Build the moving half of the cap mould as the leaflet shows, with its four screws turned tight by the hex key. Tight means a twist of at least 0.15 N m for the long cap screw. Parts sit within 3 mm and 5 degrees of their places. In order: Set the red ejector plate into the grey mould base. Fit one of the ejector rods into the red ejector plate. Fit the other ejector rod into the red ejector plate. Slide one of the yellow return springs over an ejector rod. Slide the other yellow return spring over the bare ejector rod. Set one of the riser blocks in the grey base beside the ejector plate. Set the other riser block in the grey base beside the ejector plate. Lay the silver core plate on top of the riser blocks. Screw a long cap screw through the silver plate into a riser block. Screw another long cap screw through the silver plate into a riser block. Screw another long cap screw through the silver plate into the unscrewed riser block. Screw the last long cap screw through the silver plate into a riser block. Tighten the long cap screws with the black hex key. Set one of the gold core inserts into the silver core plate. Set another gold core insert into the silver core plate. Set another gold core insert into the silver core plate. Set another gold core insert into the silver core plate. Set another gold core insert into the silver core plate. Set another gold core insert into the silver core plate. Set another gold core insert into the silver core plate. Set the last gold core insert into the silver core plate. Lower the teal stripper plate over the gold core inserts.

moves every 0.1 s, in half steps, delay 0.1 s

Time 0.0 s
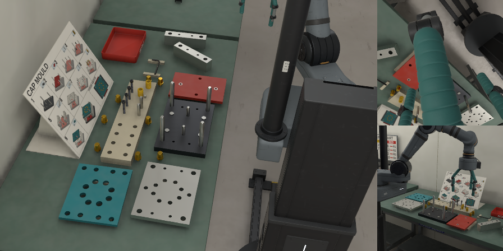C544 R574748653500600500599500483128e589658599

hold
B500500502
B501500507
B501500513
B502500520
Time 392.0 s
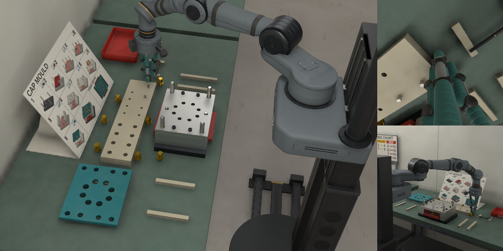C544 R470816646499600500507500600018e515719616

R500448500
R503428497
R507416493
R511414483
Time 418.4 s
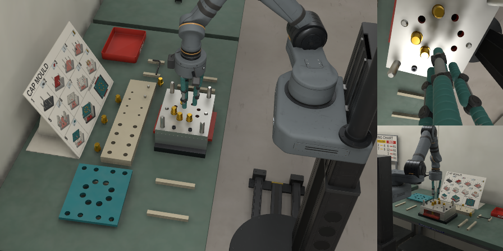C544 R506784580499600501556499583028e545667582

R460504597499470499500
R462512599500470500500
R462512599501470501500
R462514599501468501500
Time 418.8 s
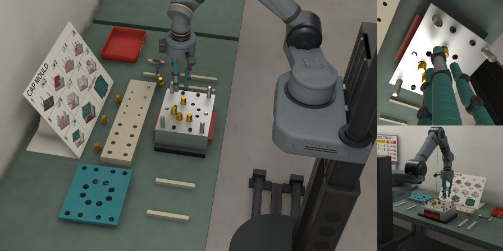C544 R499785601500600500537500593033e539672594

R462514596501468501500
R462514596501470501500e476544552
R462514596501470501500
R465518596501470501500
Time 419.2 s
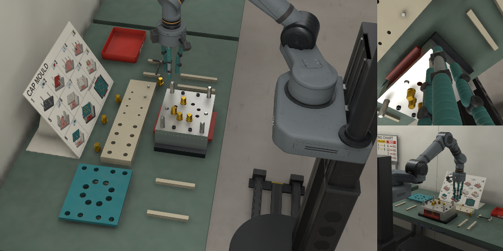C544 R491787622500600499514501599033e533681606

R464524587501472501500
R468540575501476501500
R476554557501482501500
R486564539503488503500
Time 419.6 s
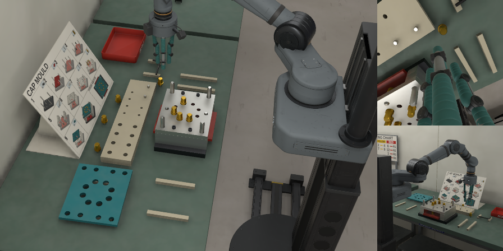C544 R484794640501600499495501600033e527694615

R491564522503492503500
R496552507
R497536500
hold
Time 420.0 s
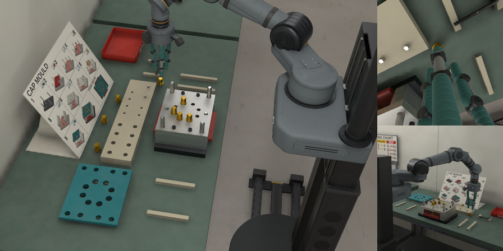C544 R482806644500600499490501599033e524703617

R500504500
hold
hold
R499510499
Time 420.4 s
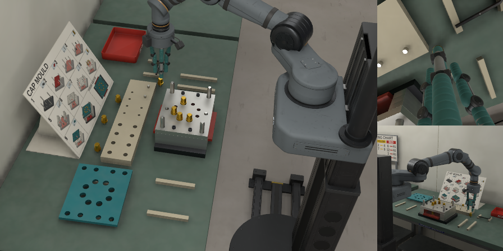C544 R482808644500600500490500600033e524703617

R499522499
R497536500
R497544500
R499538499
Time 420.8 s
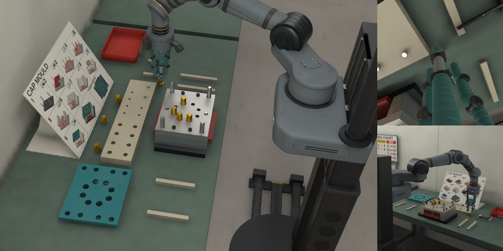C544 R482813644500600500490500599033e522708618

R500526500501500501467
R500514500
hold
hold
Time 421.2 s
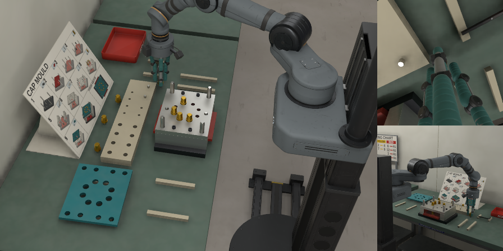C544 R482818644500600500490500600023e522710618

hold
hold
hold
hold
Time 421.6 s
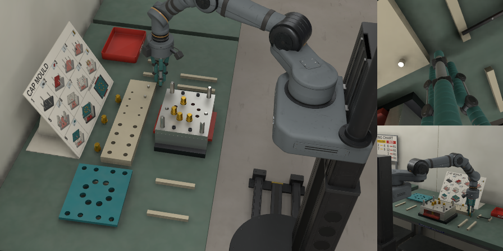C544 R482818644499600500490500599018e522710618

R500498500e501506501
R500486500e503494500
R500468500e507480498
R500442500
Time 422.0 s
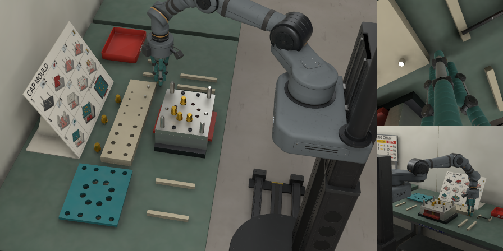C544 R482816644499600501490499599018e523709617

R501422499
R503410491500498497500
R505408483500492497500
R510416460499482499500
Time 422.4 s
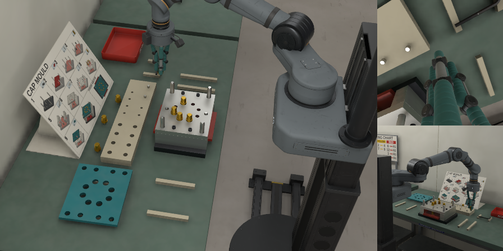C544 R482800643499600501489499599018e526695615

R518424440499474499500
R524440419499464499500
R528458406500456497500
R531470397498452496500
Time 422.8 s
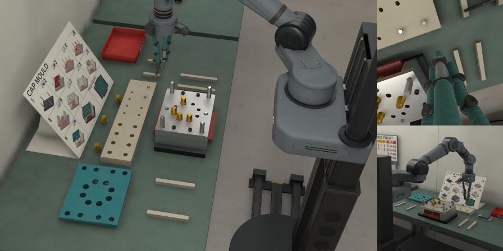C544 R486785629499600501467499594018e533680605

R531474394497452497500
R531476394499452499500e529464445
R531480397499452499500
R530498401497454497500
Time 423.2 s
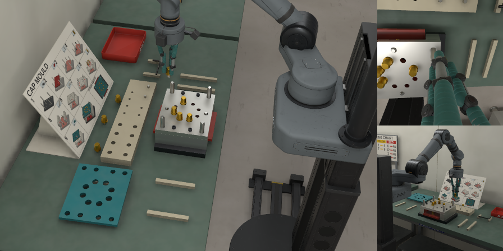C544 R492779606499600501436498577018e539671593

R524522413497460497500
R517548439499472499500
R510562466499484499500
R505554486
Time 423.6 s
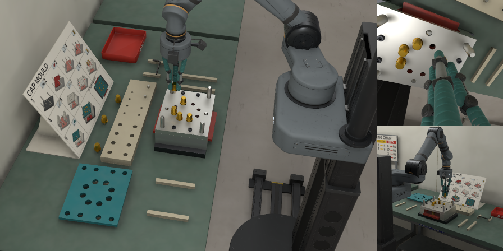C544 R497786590500600501419500558017e537672586

R501538496
R501520499
hold
hold
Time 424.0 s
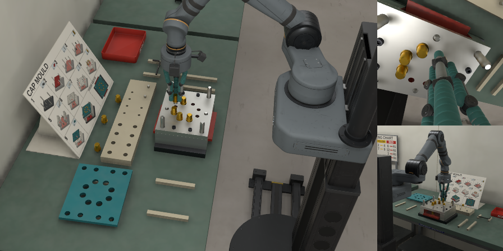C544 R497793589500600500418500557017e535675586

hold
R500508503501498501500
R502516504500498503500
R502518504
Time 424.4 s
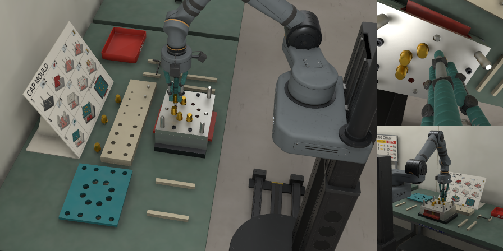C544 R497794590500600501417499556017e535676586

R500514503
R500516500
R499518499
R499522499
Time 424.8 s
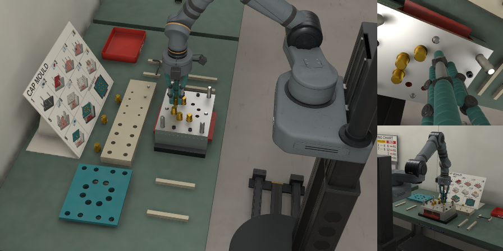C544 R497796590499600500417499556017e534677586

R499526499
R500528500
hold
hold
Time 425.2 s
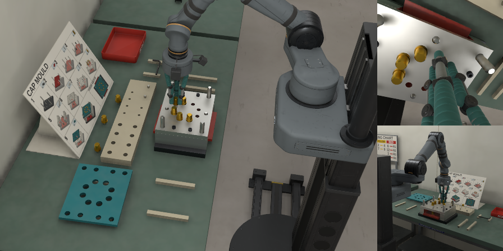C544 R497796590498600501418498557017e534678586

R500520500
R500514500
R500504500
R500494500
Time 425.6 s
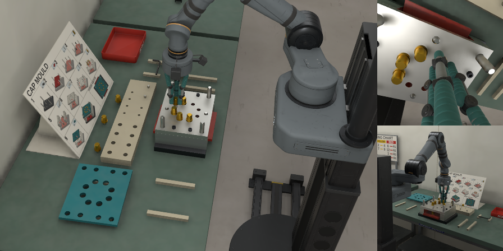C544 R497796590499600500417499556017e534677586

R500492497
R500492497
hold
hold
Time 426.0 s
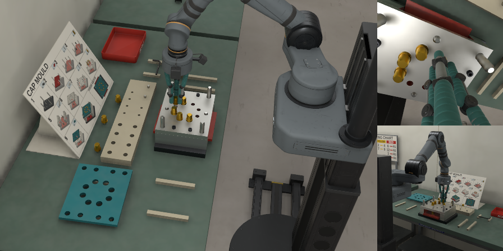C544 R497795590499600500417499556018e535676586

hold
R501504499
R501508499
R501512499
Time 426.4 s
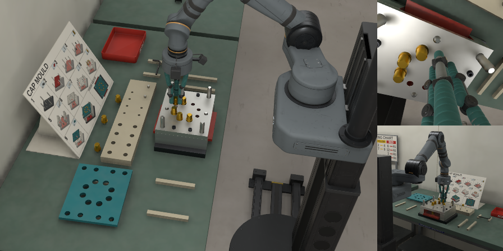C544 R498796589499600500417499556017e534677586

R500514500
R500516500
R500516500
R500510500
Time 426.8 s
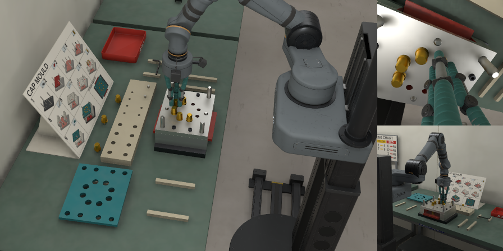C544 R497799589499600500417499556017e533679586

hold
hold
R500500500500500500510
hold
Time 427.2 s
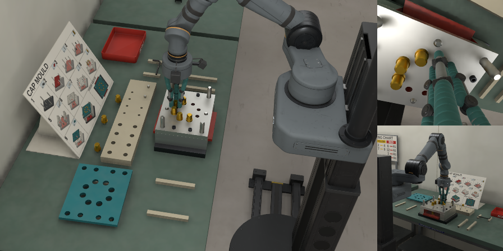C544 R497800589499600500417499556020e533679586

hold
hold
R500498500
R500486500
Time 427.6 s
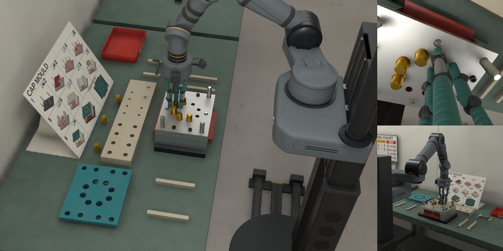C544 R497800589499600500417499556028e533679586

R499468501500502500500e518486501
R490442505500506500500
R476424511500514500500
R446434526499530501500
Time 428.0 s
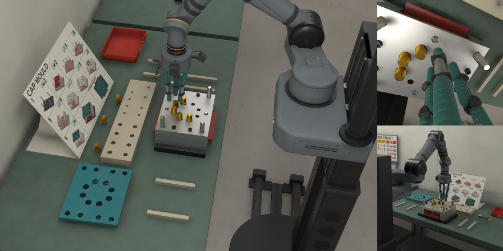C544 R495788591498600500420499561028e537673587

R418458538500546503509
R404488547500554503500
R400510548499556504500
R400520551500556506500
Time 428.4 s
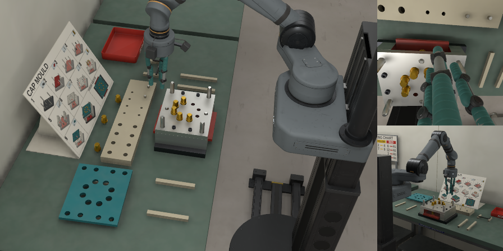C544 R476784600497600500448498585037e527678591

R398522550500556506500
R400524548500556506500e434572515
R404530547503554506500e434582509
R416544542503546506500
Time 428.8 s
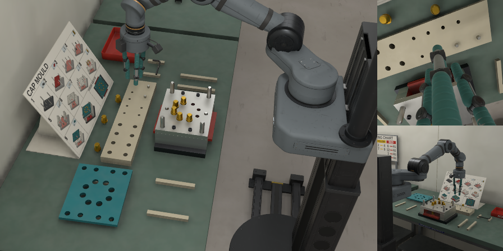C544 R455789611495600501486498599037e511694595

R430556533503538506500
R454568523502526504500
R472572512502514504500
R487560507502506504500
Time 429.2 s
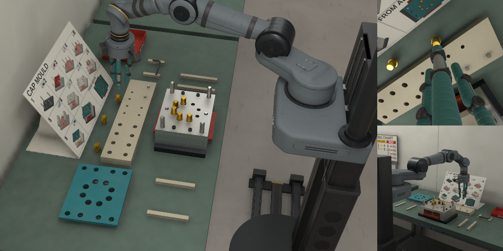C544 R445802616494600503507498600037e502710595

R494542503
R499522501
R499508501501500501500
hold
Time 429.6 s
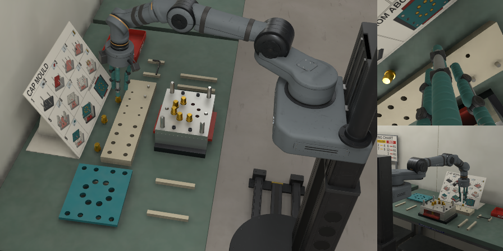C544 R444808617493600503508497600037e502714595

hold
R499496499500494500493
R499494499501488501500
R496496499503474500500
R494500500503462500500
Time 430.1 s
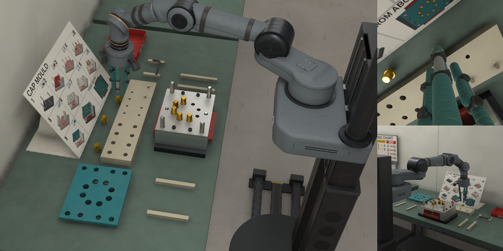C544 R444807616492600504501496600030e502714595

R494500500503456500500
R494500500504456501500
R496502499503468500500
R497506500503482500500
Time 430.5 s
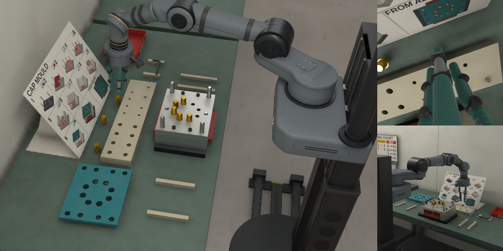C544 R443807616491600504470494595030e501714595

R497506500501492499500
R500502500500498500500
hold
hold
